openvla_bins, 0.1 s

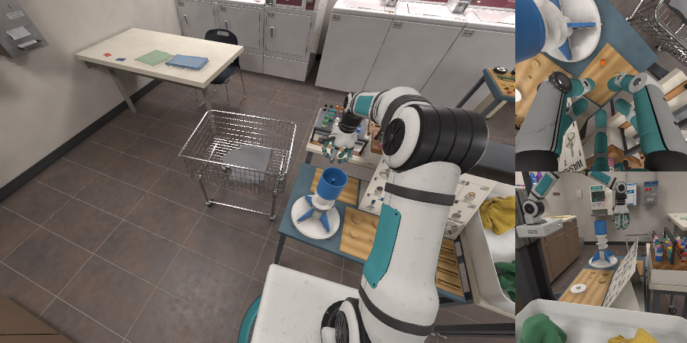R 327 -64 866, 0 63 78, 57 -64 51, 40, tips 0 -27 147, 27 -9 147, 17 23 147, -17 23 147, -26 -9 147. Base. Camera 1644, 0 -62 -79

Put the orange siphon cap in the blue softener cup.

130 138 144 128 128 128 56 128 125 130 133 127 130 130 131 130 126 132 130 123 126 130 128 128 128
